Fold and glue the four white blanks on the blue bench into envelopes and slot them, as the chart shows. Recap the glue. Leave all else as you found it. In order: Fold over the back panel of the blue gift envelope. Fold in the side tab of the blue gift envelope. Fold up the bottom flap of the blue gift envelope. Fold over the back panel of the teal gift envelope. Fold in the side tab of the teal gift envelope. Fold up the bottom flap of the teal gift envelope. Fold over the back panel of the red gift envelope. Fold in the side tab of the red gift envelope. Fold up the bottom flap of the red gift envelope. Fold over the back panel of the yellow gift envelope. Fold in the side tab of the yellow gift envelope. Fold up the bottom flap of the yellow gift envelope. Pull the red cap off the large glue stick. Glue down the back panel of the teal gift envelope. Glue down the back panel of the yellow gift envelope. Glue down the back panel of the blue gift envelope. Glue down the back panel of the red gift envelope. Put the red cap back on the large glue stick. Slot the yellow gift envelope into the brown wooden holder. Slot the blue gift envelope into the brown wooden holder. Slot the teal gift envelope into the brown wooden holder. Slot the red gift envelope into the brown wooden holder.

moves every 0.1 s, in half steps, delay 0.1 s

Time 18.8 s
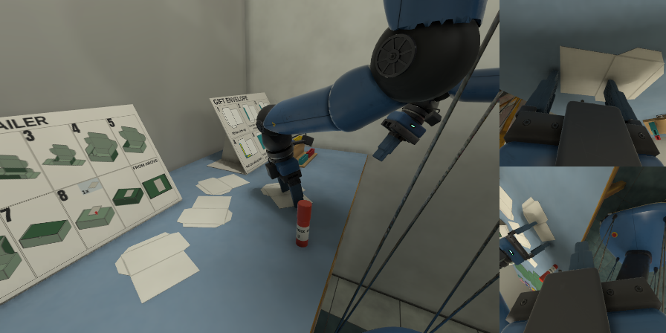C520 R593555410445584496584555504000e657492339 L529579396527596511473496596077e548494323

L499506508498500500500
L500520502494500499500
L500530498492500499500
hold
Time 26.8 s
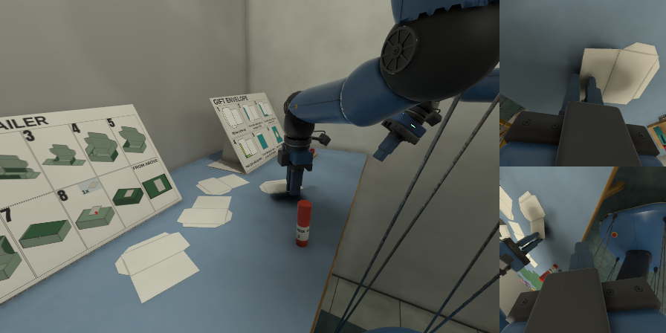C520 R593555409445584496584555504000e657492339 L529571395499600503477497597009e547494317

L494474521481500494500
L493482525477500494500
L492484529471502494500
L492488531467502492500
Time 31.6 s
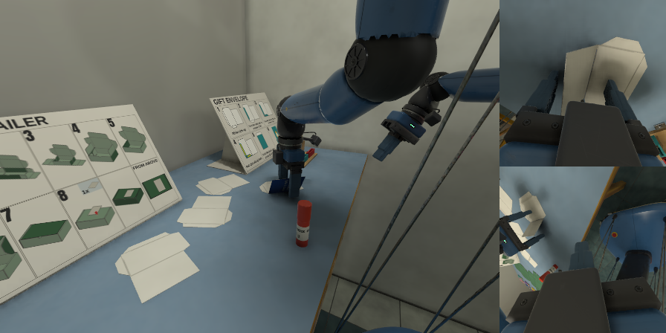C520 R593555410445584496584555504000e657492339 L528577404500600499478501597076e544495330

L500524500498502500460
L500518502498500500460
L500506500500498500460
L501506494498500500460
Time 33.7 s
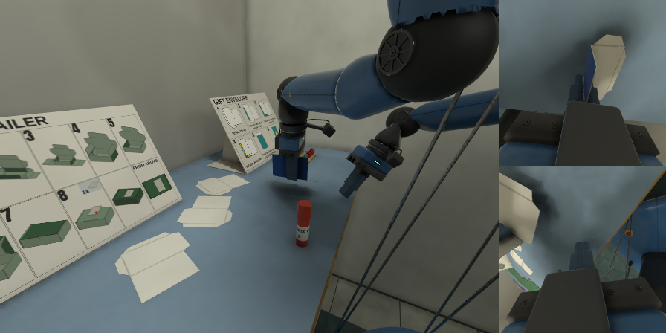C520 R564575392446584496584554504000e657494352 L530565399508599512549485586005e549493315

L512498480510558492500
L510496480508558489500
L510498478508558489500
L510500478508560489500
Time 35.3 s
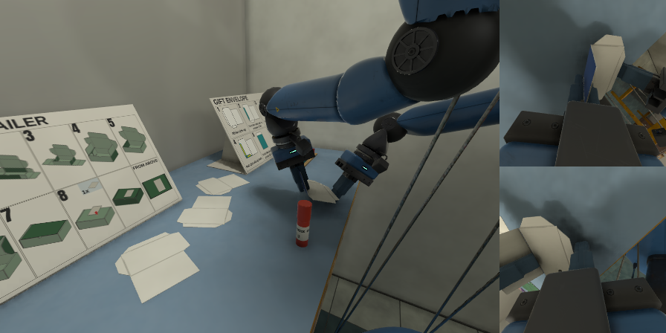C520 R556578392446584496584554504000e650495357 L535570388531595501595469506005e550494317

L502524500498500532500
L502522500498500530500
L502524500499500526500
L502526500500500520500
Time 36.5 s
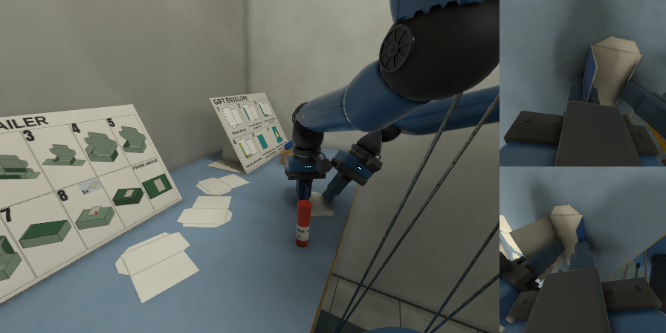C520 R551577391446584496584555504000e647495359 L535580388499600500600501506005e547493314

R496520501
R500536502
R502532500
hold
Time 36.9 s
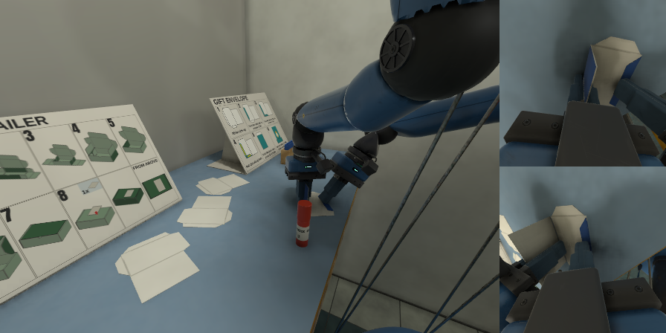C520 R550579391444583497583556504000e645494360 L535580388498600501600501506005e547493314

R504532501501500496500
hold
hold
hold
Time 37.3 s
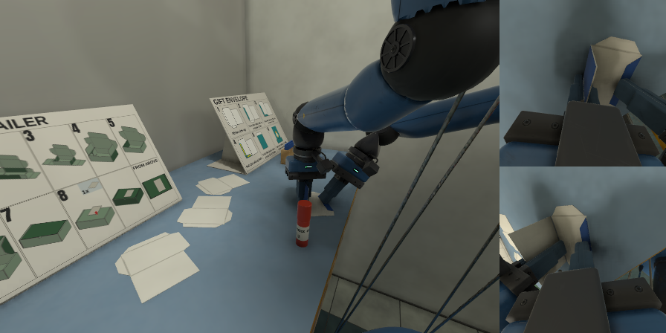C520 R550579391443582497582557505000e646495359 L535580388499600500600501506005e547493314

hold
R504526501
R506500501
R508474500
R508472500
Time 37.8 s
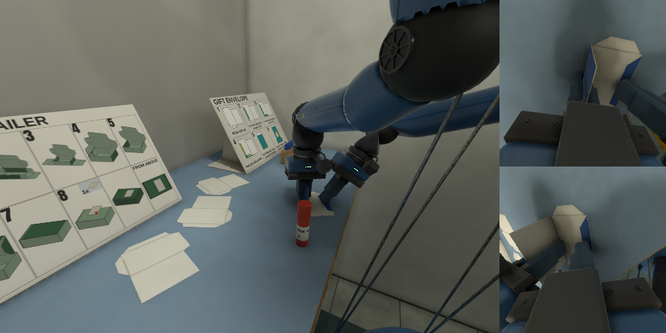C520 R551577391445584497583555505000e648495358 L535580388500600501600500506005e547493314

hold
R502498500
hold
hold
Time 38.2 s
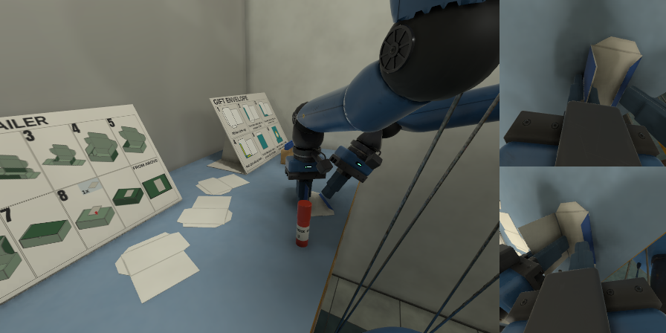C520 R551575391445584497583555505000e648495358 L535580388499600500600501506005e547493314

hold
hold
R498502502
hold
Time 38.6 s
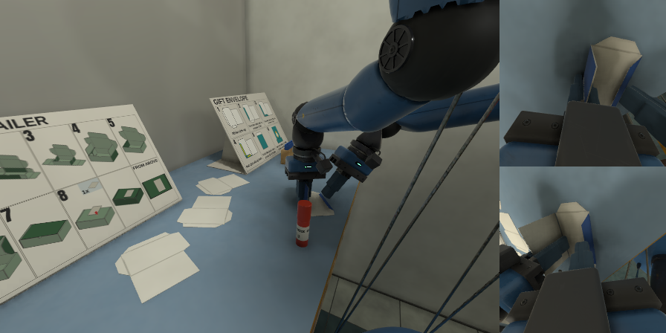C520 R551575391445584497584555505000e648495358 L535580388499600500600501506005e547493314

hold
hold
hold
R538496505500498500500
R570492509500492500500 L500502498500502500500
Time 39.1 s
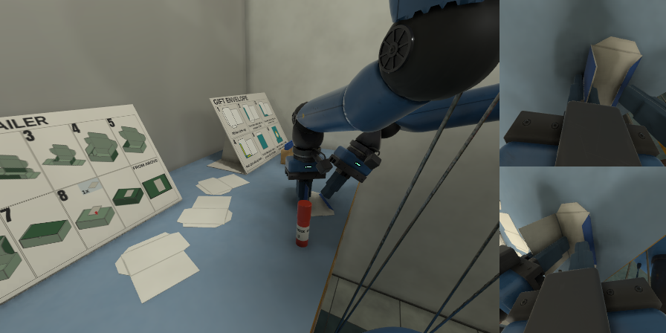C520 R554574392445584497584555505000e650495357 L535580388499600501600501506005e547493314

R559494513500480500500 L500476498498506500500
R531496520500466500500 L500448498498514500500
R512498523500456500500 L500450500500528500500
R504500521500454500500 L500470500500542500500
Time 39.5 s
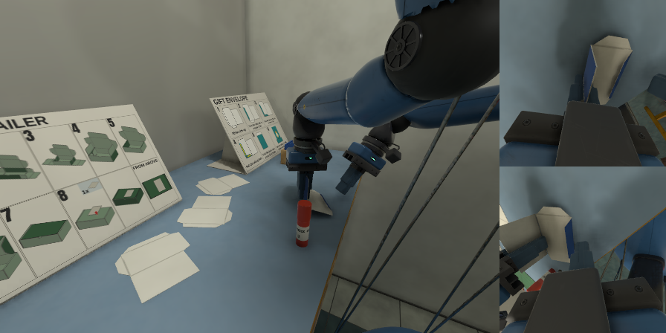C520 R563573395447584487581555521000e653495355 L535573388499600500600501498005e547493312

R495500517500454500500 L500482502500548500500
R489500514500454498500 L500484502500548500500
R484502511500454498500 L500482500500546500500
R478502508500456498500 L500480498500546500500
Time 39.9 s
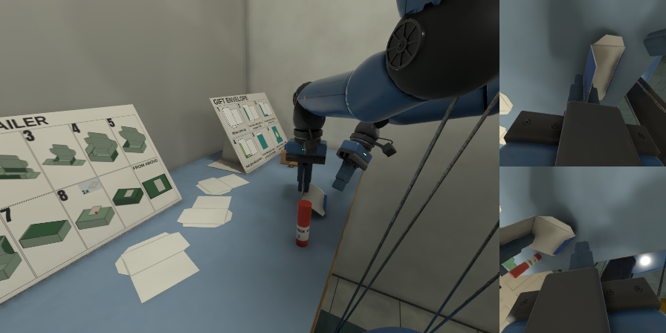C520 R561574398455584469569555548000e643494363 L535568388499600500593501463005e547493311

R475506501500466500500 L500480500500548500500
R475512493500478500500 L498488500500544500500
R476518485500488498500 L500514500500526500500
R481522482 L502542498
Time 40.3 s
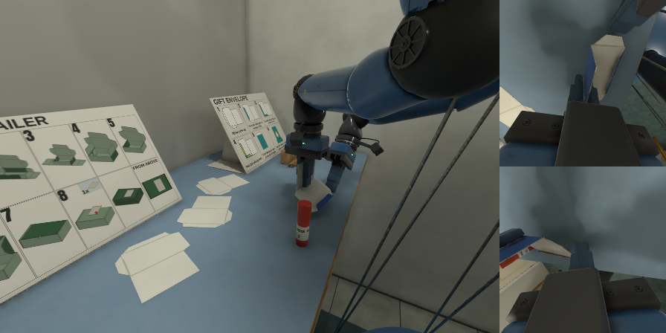C520 R555576398463584459556555562000e632492373 L535565388500600501576501435005e548492310

R490514488500500500500 L500552500
R493502497 L502554502
L504548501
R496500497 L502536500
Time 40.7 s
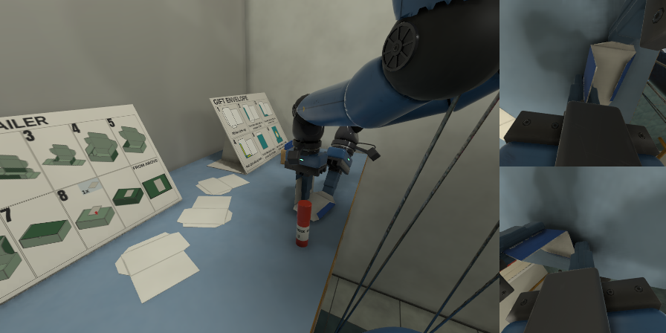C520 R553578396464584459556554563000e629491374 L535577388500600500575500434005e547493312

R491496492 L502520502
R486494487 L500508500
R485496483
R487498483
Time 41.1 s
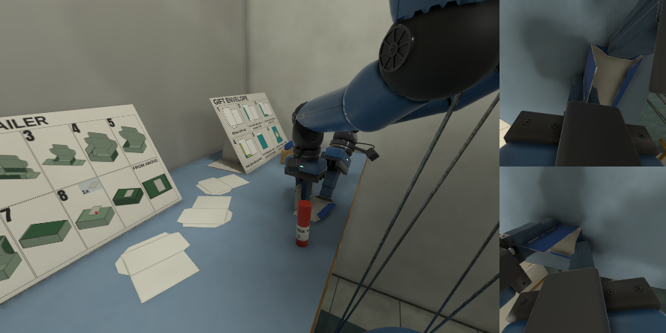C520 R551577393464584459556554562000e629491373 L535580388500600501575501434005e547493314

R490500488
R493504495
R498520500
R500536500
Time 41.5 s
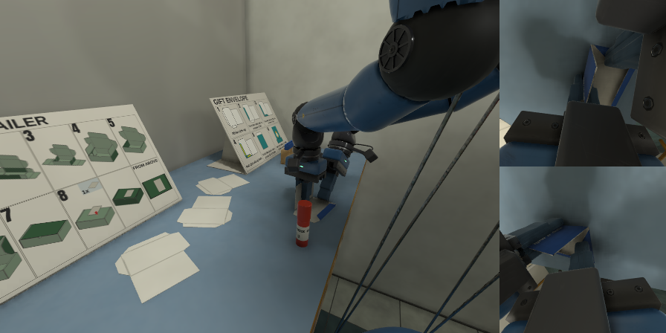C520 R549579392464584459556555562000e627491374 L535580388500600501575501434005e547493314

R502532500
hold
hold
hold
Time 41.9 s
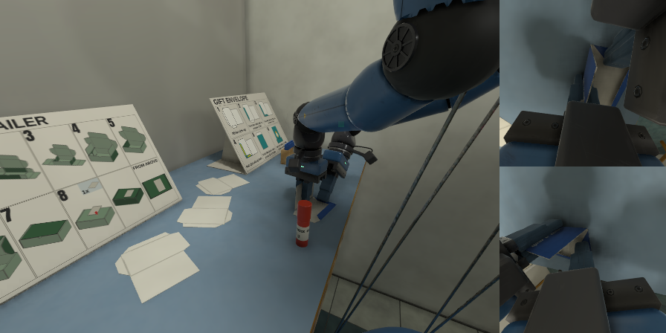C520 R549579392463583458555556562000e626490375 L535580388499600501575502434005e547493314

hold
hold
hold
R502526502
R504500503
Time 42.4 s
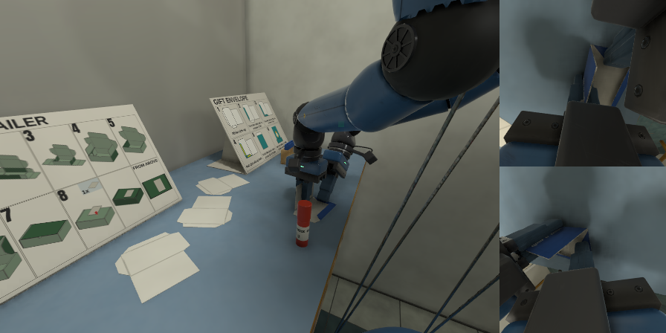C520 R549579392463583458555556562000e626490375 L535580388499600501575502434005e547493314

R505474505
R505470505
hold
hold
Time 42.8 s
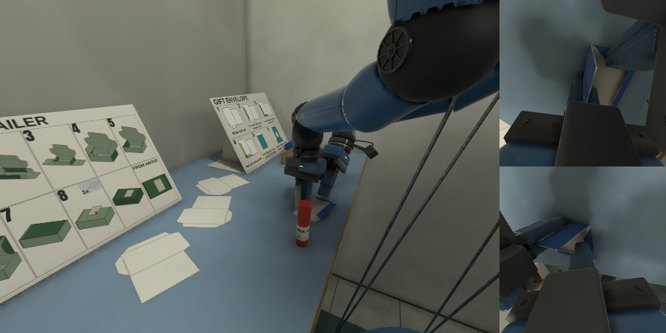C520 R550575392464584459556555562000e630492372 L535580388500600501575500434005e547493314

hold
hold
hold
hold
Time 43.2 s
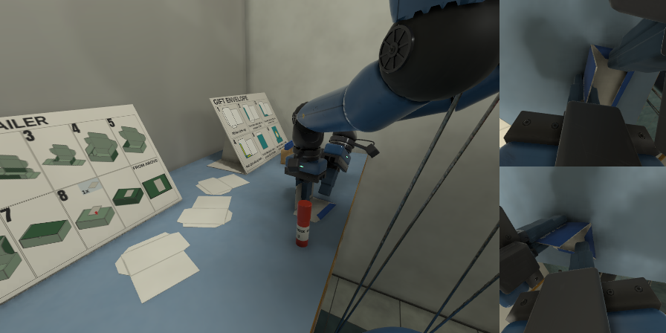C520 R550575392464584459556555562000e630492372 L535580388500600501575501434005e547493314

hold
hold
R524480533 L493506505500500500540
R548464560 L486504510500500500540
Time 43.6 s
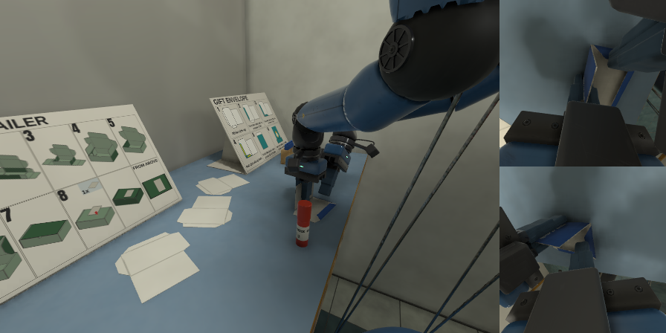C520 R551574393464584459556555562000e631492372 L535580388500600501575501434005e547493314

R537476544 L481504515500500502540
R511494516 L483504515500502500540
R500500502 L488504510500500500527
L491504504
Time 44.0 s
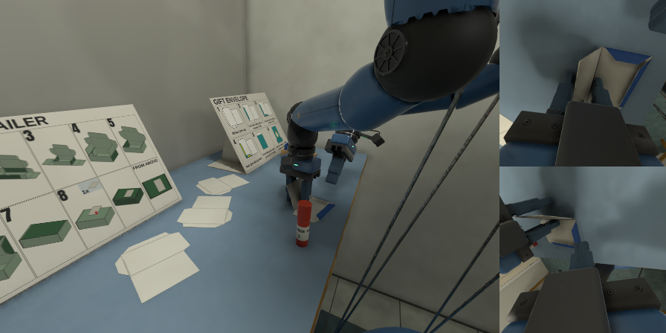C520 R557570401463584459556555562000e633492373 L532580392500600501575501433047e547494318

L496504501500500500500
hold
hold
hold
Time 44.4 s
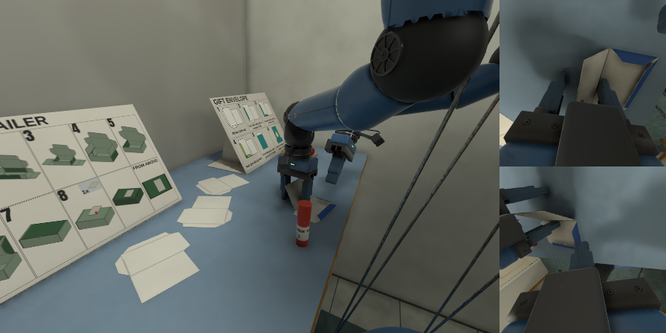C520 R557570400464584459556555562000e633492373 L531580392500600500575500433054e547494319

hold
hold
R500470500 L498466502500500502522
R506444503 L497430504
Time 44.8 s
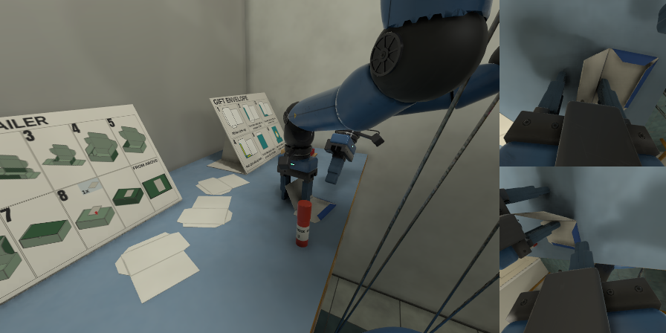C520 R557570401464584459556555562000e633492373 L531580392500600500575500433054e547494318

R533450510 L500414500
R561468522 L500412492
R576476527 L493414474
R576478527 L485424461500500500500
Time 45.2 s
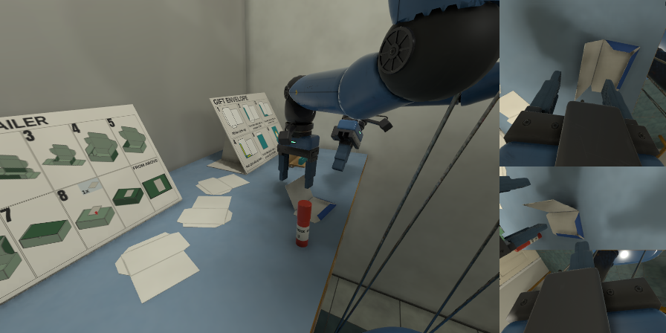C520 R565559404463584460556555562000e640494368 L530560391499600501575501433076e549493312

R576478527 L489454471
R578476529
R576476531 L498500498
R568478527
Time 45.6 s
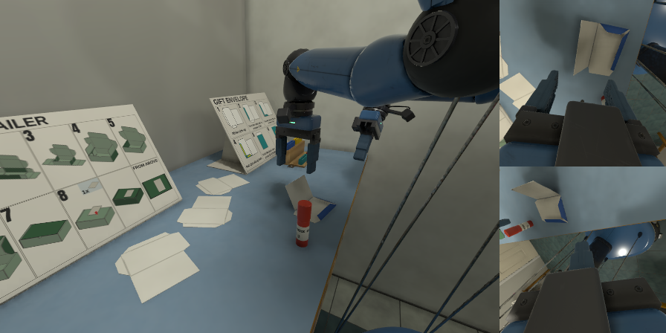C520 R582553410463584460556555562000e645494365 L529552386500600501575501433076e550492309

R542486516
R515496505
hold
hold
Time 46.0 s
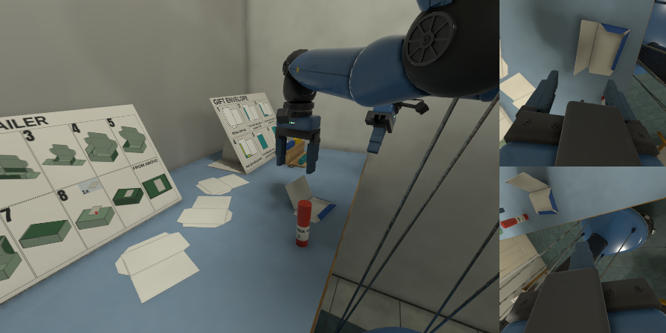C520 R590551413463584459556555562000e646495364 L529553386499600500575501433076e550492309

hold
B498504505
B495511513
B491518522
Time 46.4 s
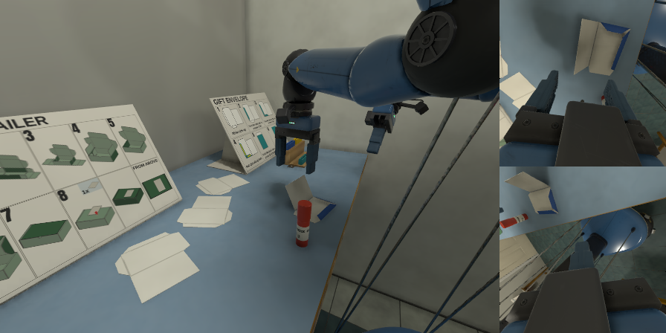C520 R588551412464584459555555563000e643495364 L527552385499600500575501434076e549492307

L495500495 B488525531
B485531538
B482536544
B480539548
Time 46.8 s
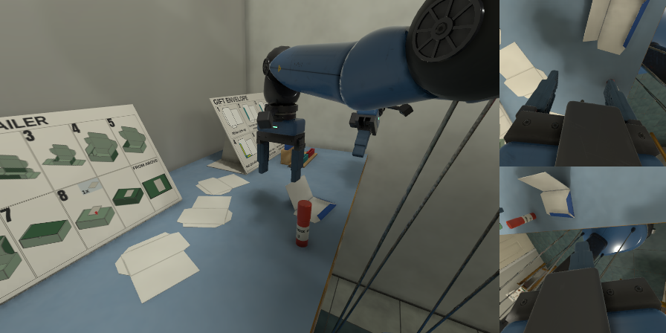C520 R569551402468584455549555568000e628495358 L512553368499600500582501442076e540492291

B479541551
B479541552
B479540551
B481538548
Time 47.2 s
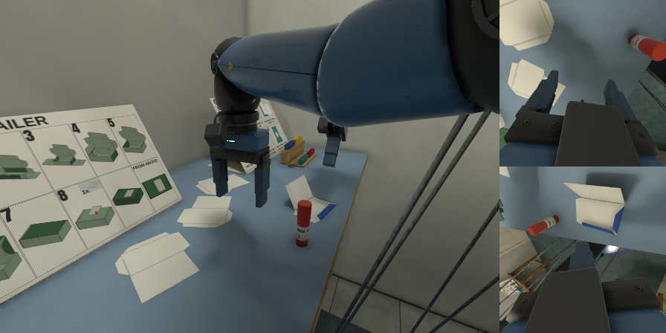C520 R543551382476584451537555575000e607495348 L491553339499600500590501456076e532492268

B483535544
B485530538
B488524530
B492517522
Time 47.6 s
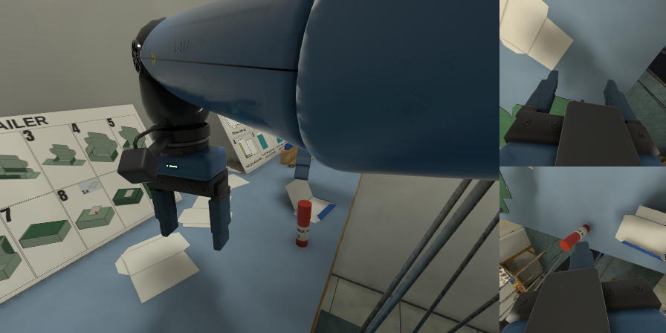C520 R524551362482584449528554579000e594495338 L478553314500600500594501467076e528492250

B496510513
hold
hold
hold
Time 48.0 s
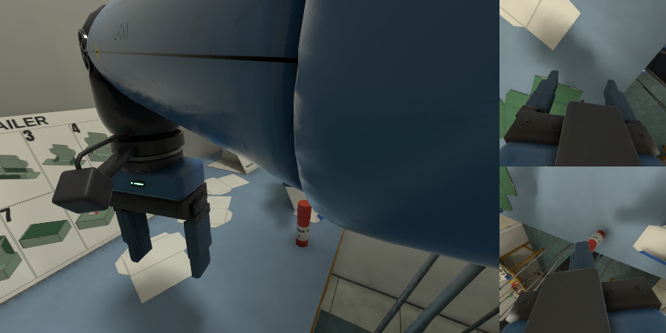C520 R520551357484584448525554580000e591495336 L475553307499600500596501470076e527492247

hold
hold
hold
hold
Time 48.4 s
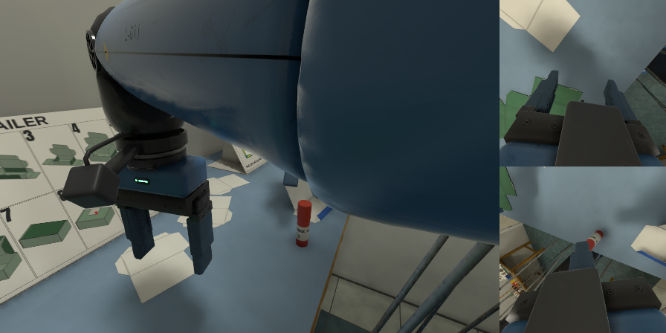C520 R520551358484584448525555580000e591495337 L476552308499600500596501470076e527492247

hold
hold
L493506515500474500500
L483514525500448500500
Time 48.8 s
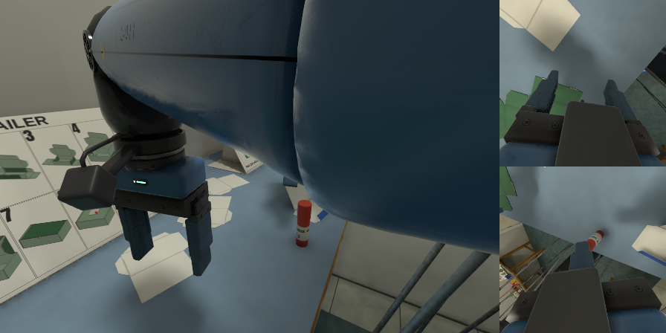C520 R520551358484584448525555580000e591495336 L475553308499600500596501473076e526492248

L480516529500440500500
L480516529500440500500
L478514528500440500500
L478514528500438500500
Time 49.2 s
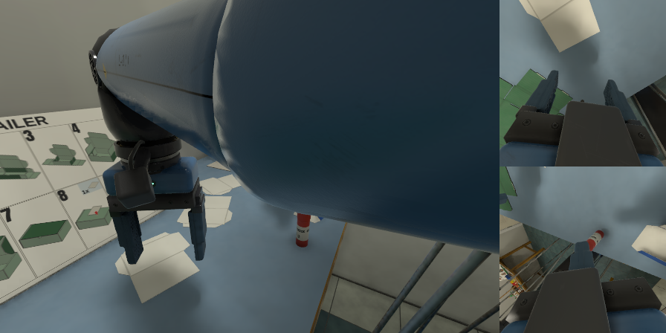C520 R520551358484584448525555580000e591495336 L471556315499600500598501518076e521494254

L482512531500438500500
L482512531502440500500
L482514531502440500500
L482514529500440500500
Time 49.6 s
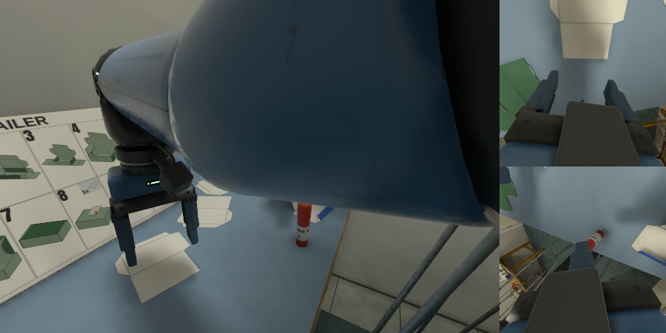C520 R520551358484584448525555580000e591495336 L466559321499600500580501561076e516495260

L480514529500440500500
L478514528500438500500
L480514529500438500500
L482514531500440500500
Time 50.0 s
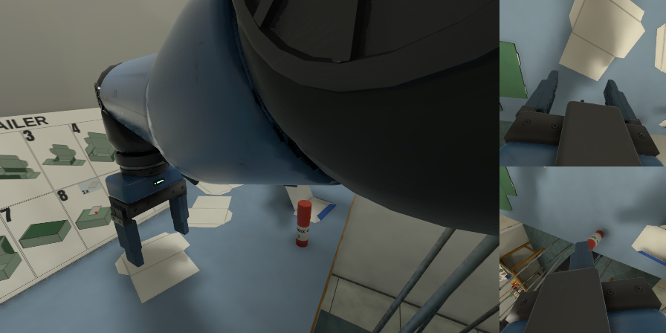C520 R520551358484584448525555580000e591495336 L462563328500600499543501590076e511495266

L482514531500440500500
L480514531500440500500
L480514529502440502500
L480512529502440502500
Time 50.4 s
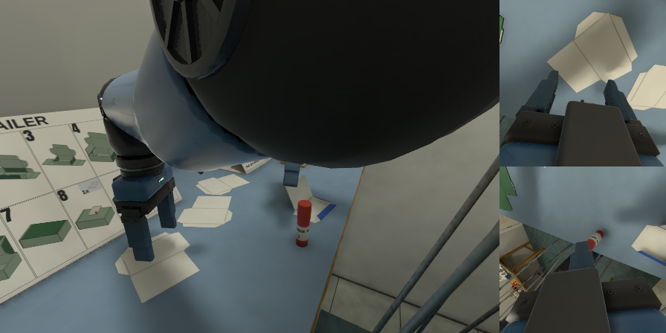C520 R520551358484584448525555580000e591495336 L458566335500600499499501600076e506494273

L481512527500438500500
L480512529500438500500
L480514529500440500500
L481512527500444500500
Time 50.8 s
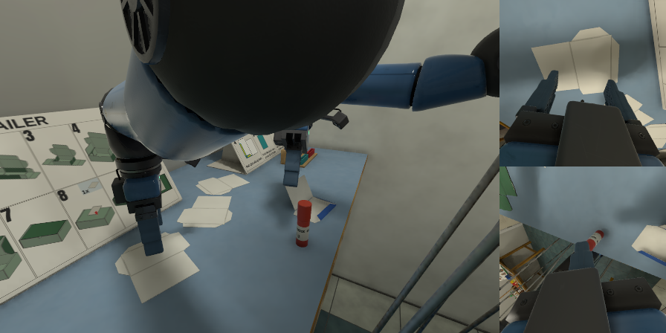C520 R520551358484584448525555580000e591495336 L454569340500600499459501591076e502493278

L489506516500466500500
L497500506502488500500
hold
hold
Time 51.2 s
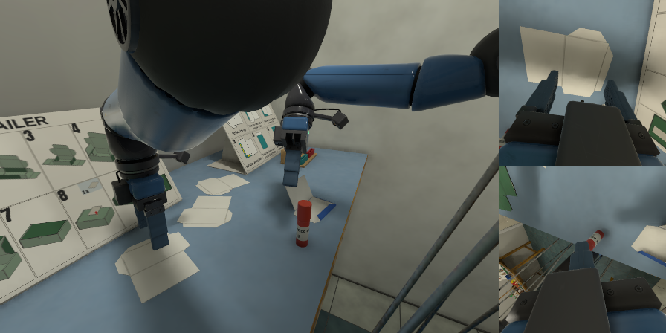C520 R520551358484584448525555580000e591495336 L451571344501600499435501576076e499492282

hold
hold
L498520491503500505500
L497538483507500507500
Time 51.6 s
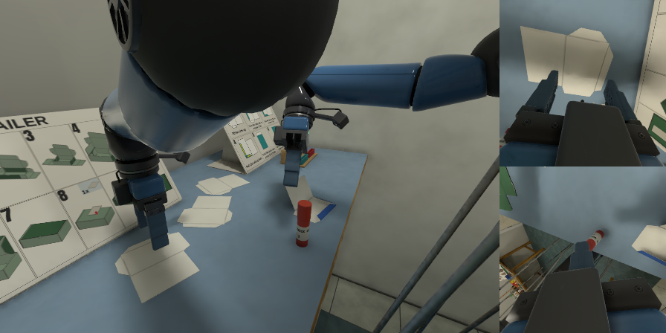C520 R520551358484584448525555580000e591495336 L451571344500600500436500576076e499492281

L501536486
L501522496
L502518500
L504516499
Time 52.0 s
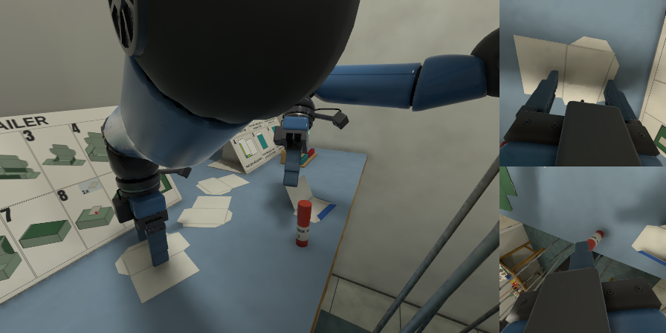C520 R520551358484584448525555580000e591495336 L451578341497600503436496576076e500492281

L518508493
L533504486502500500500
L541504479
L543504478
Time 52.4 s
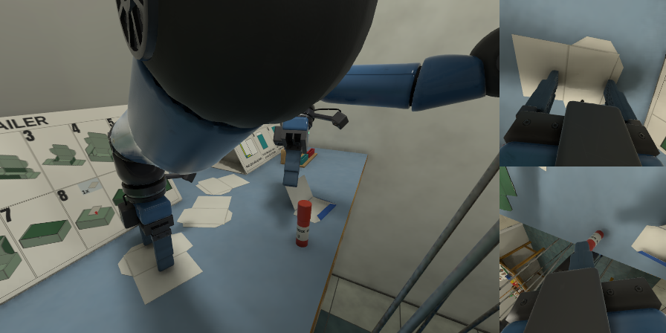C520 R520551358484584448525555580000e591494337 L456579340497600503436496577076e503493276

L543504480500500500500
L543504480
L541504479
L541504477
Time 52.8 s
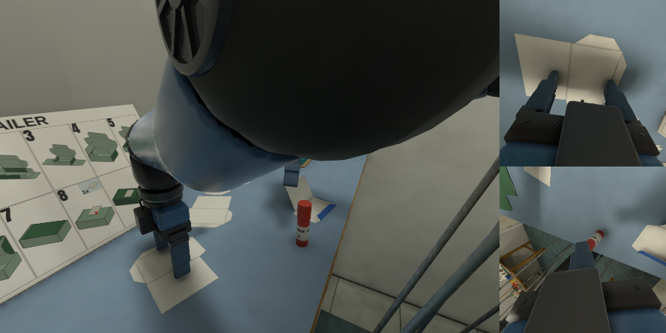C520 R520551358484584448525555580000e591495336 L463579336497600503436496577076e508494271

L539504477
L541506479
L538506481
L539506479
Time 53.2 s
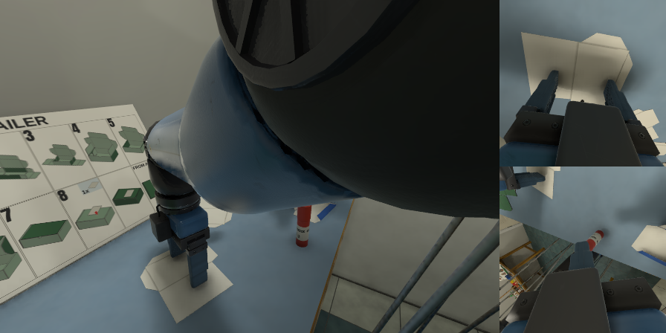C520 R520551358484584448525555580000e591494336 L473579331497600503436496577076e513495263

L539506479
L539506479
L539506479
L536506482
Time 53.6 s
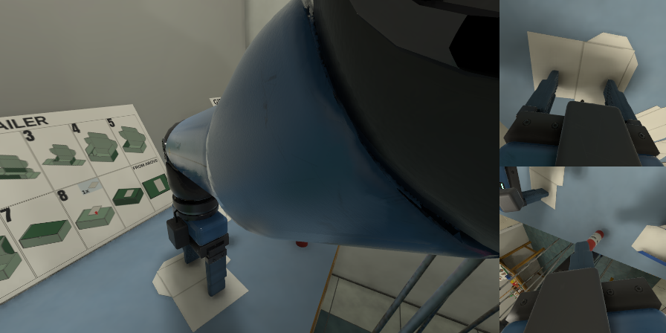C520 R520551358484584448525555580000e591495336 L481579326497600502436497577076e517494256

L522496490
L509486494
L507476487500500500500
L511472474496500497500
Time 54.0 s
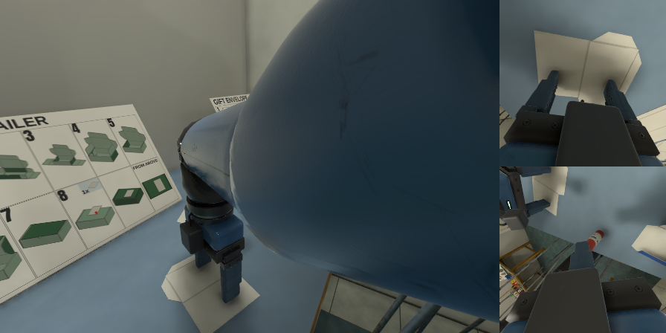C520 R520551358484584448525555580000e591495336 L485578324497600503436496577076e518494253

L515472464495500495500
L515476464495500495500
L508486479
L503494494
